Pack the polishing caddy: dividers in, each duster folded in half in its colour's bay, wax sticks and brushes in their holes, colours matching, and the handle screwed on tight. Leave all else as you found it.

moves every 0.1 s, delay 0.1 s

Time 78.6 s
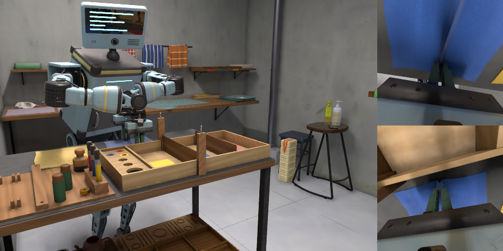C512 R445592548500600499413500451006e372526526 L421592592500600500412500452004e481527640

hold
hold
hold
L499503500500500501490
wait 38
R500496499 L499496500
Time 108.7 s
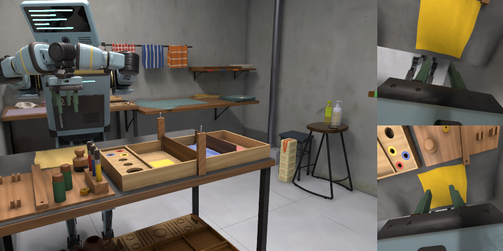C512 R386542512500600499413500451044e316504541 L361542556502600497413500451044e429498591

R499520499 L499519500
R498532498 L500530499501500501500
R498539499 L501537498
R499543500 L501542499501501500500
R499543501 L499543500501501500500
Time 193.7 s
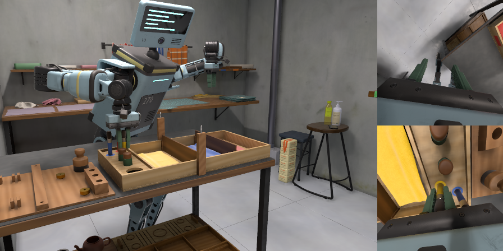C512 R438575503500600500414500449018e365511524 L532531654500600500459500409060e541496728

hold
hold
R500500500500500500513
hold
hold
hold
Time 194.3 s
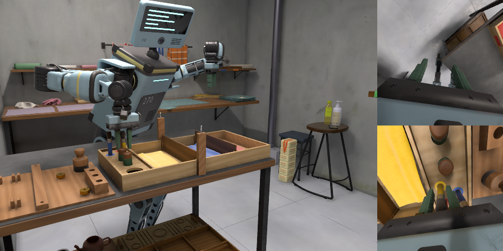C512 R438576503500600500414500449031e365511524 L532531654499600500459500409060e541496728

hold
hold
hold
hold
R500490500
R500478500500500500505e498503501
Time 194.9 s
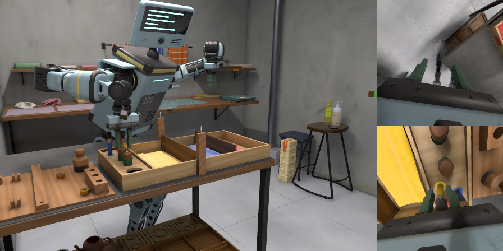C512 R438576503500600500414500449031e365511524 L532531654499600500459500409060e541496728

R500466500e499504501
R499457500
R492455497
R484459493500500500504
R471476488
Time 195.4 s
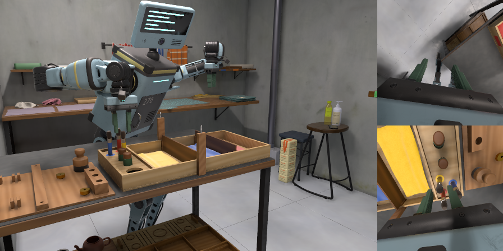C512 R437557503500600499414500449036e364512525 L532531654499600500459500409060e541497728

R460492484501500500506e478499519
R455498481e476500522
R455500480500500500505e479499521
R456502481e482492521
R459505483e485487520
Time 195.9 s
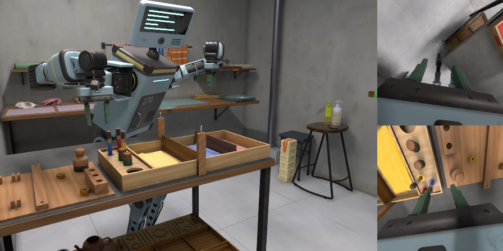C512 R416550494501600500414501449051e353511535 L531531654499600500459500409060e541496728

R471520489e489493515
R484537495e493502509
R494546498e496505504
R498546500499500500505e499506501
R499537501e500505499
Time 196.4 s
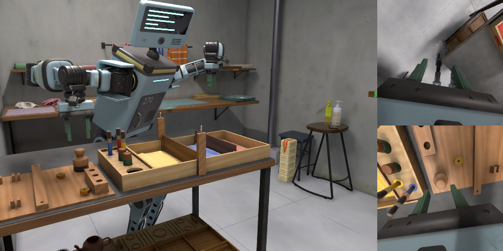C512 R403564488500600500414500449051e347509542 L532531654499600500459500409060e541496728

R499526501500500500497e501503499
R500513500e501501499
R500504500
hold
hold
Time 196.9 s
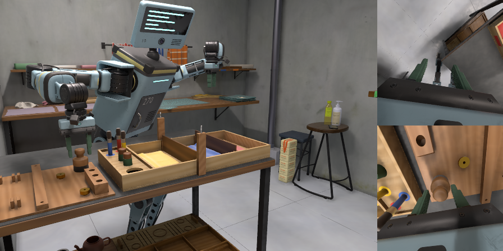C512 R403577489500600500414500449053e347510541 L532531654500600500459500409060e541497728

hold
hold
R500500500500500500495
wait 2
R500500500500500500495
hold
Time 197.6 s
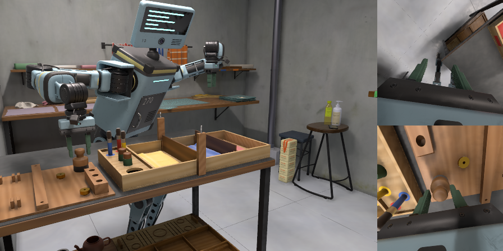C512 R403577489500600500414500449043e347510541 L532531654499600500459500409060e541497728

R500500500500500500495
hold
R500500500500500500495
hold
R500500500500500500495
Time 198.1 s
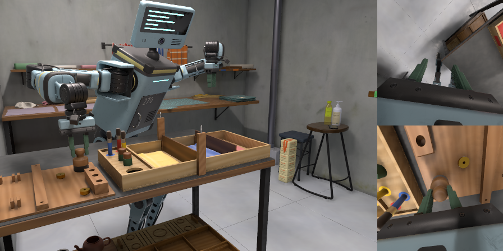C512 R403577488500600500414500449033e347510541 L532531654499600500459500409060e541497728

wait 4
R500491500
R500481499
R501470499
R502463499e501497499
R505461498e504498495
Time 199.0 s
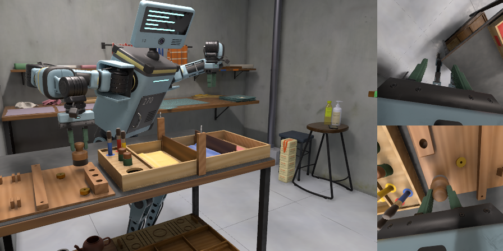C512 R403569488501600500414500449033e347509542 L532531654499600500459500409060e541497728

R511464495e509497489
R522473490e516499480
R532483485e524501473
R536493482e528503471
R536498482e529506472
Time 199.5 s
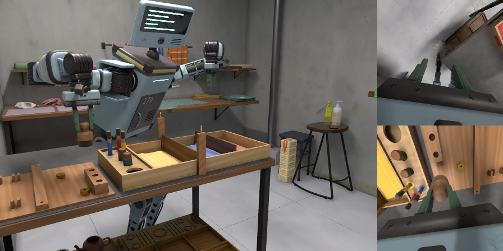C512 R412552484500600500414500449033e354508534 L531531654500600500459500409060e541497728

R536499482e531507473
R537500482
R538500481
R537500480
R537501481
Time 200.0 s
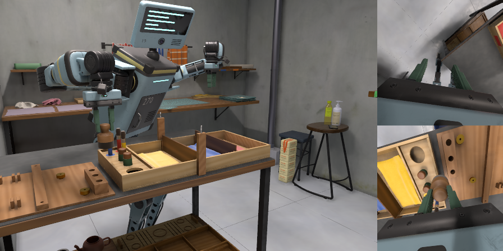C512 R432551474500600500414500449033e372512520 L532531654500600500459500409060e541497728

R537501481
R537501481
R534504483
R523517489
R511530495
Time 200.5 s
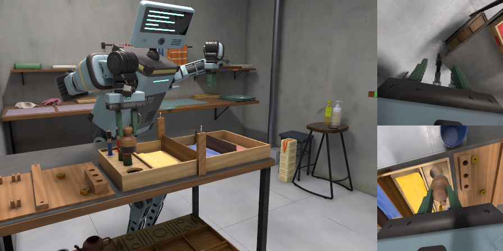C512 R453553464500600501414500449033e395519510 L532531654500600500459500409060e541497728

R503530498
R500522499
R499512500
hold
hold
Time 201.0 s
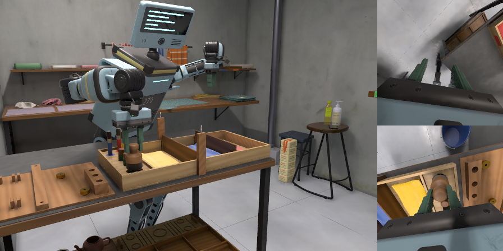C512 R456565463500600500414500449033e395521510 L532531654499600500459500409060e541497728

hold
R501501500
R501503500
R501506500
R500507500
R500505500
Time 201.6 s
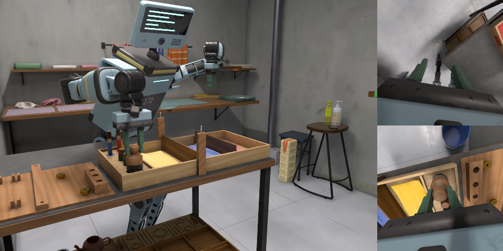C512 R456567463500600500414500449033e395521510 L532531654499600500459500409060e541497728

R500503500
hold
hold
hold
R500503500
R500506501
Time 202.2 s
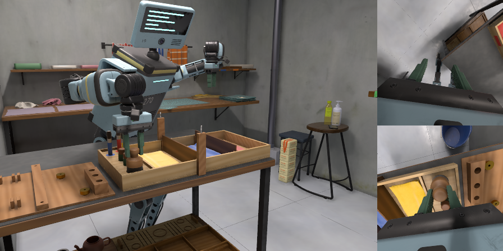C512 R456569463500600500414500449033e395521510 L532531654499600500459500409060e541497728

R500509500
R500511500
R500512500
R500511500
R500508500
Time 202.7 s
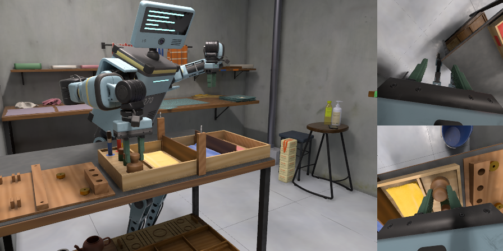C512 R456574463500600500414500449033e395522510 L532531654499600500459500409060e541497728

R501506500
hold
R500501500
hold
hold
R500500500500500500514
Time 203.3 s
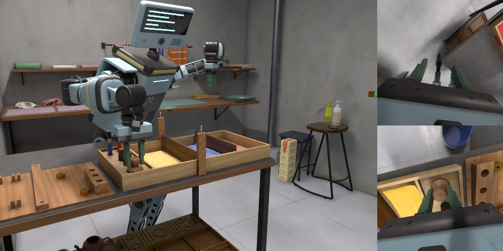C512 R456577463500600500414500449033e395523510 L532531654499600500459500409060e541497728

hold
hold
hold
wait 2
R500490500
R499478500
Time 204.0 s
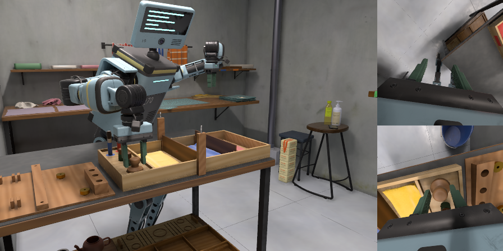C512 R456577463500600500414500449047e395523510 L532531654499600500459500409060e541497728

R497466500e500491499
R493460499499500500500
R479469498497500499500
R463485497495500498500
R454495496494500497500
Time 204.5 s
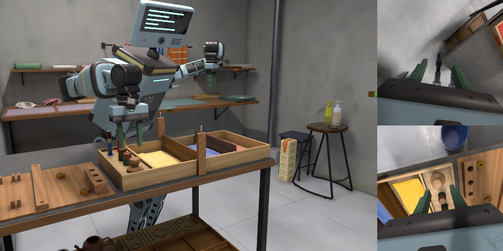C512 R452560462501600498414500449047e391518511 L532531654499600500459500409060e541496728

R453500497495500497500e456486520
R453502496495500496500e459488522
R454502495494500496500
R453502495494500497500
R454502496494500497500
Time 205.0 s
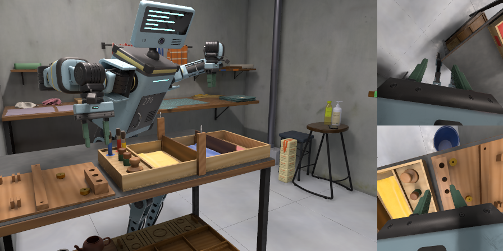C512 R426560460508599486414500449047e368510522 L532531654499600500459500409060e541497728

R455501495494500496500
R455501496494500496500e474498525
R455502497494500497500e475502525
R455503497494500497500e477503525
R454505497494500496500e480504524
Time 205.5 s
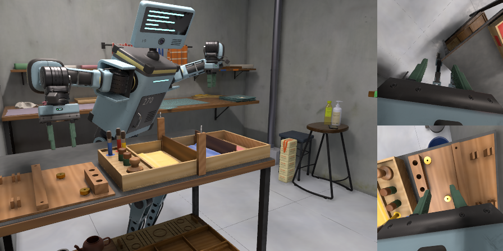C512 R401561457514596475414499449047e352507536 L532531654499600500459500409060e541497728

R457511498495501497500e483507522
R470524498496501498500e489510513
R484538498498500499500e495513505
R494546499e500513498
R499545499e502512496
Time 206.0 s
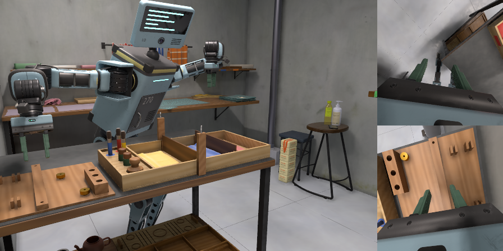C512 R382571456519593468414500449047e344512545 L531531654500600500459500409060e541496728

R500536500e503510495
R499525500
R499513501
R500504500
hold
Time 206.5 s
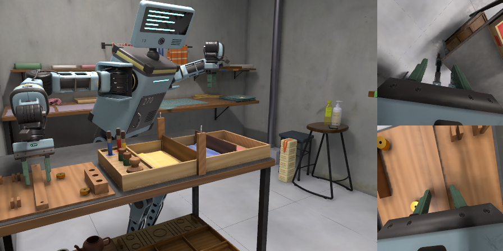C512 R382588456519593467414500449047e346516543 L532531654500600500459500409060e541497728

hold
R500500500500500500476
R500500500500500500460
R500501500500500500460
R500501500500500500472
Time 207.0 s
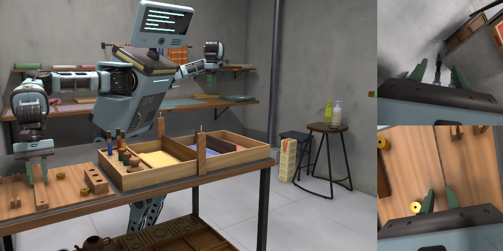C512 R382589456519593467414499449028e346516543 L532531654499600500459500409060e541497728

hold
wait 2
R500491500
R500481501
R501469502
R503460502e496491506
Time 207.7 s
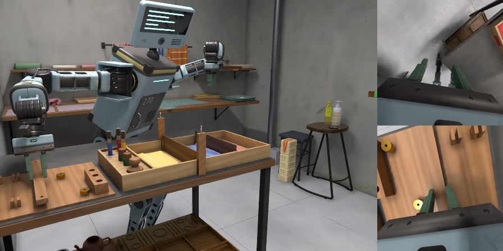C512 R382583456519593467414499449027e345515544 L532531654499600500459500409060e541497728

R508458504e497491506
R515460507e499488504
R523464511e500488503
R528466513
R530469513
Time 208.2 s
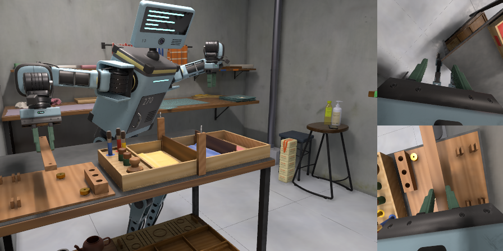C512 R390562460518593467414499449027e344509546 L532531654500600500459500409060e541497728

R531470513
R531471513
R531473514e505495494
R533475516e506497492
R535478517
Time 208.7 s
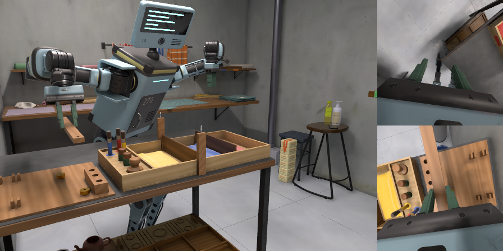C512 R407546468518593467414499449027e346503545 L532531654500600500459500409060e541497728

R537483518
R538488520
R539492521
R539495521e514502483
R538497521e516505481
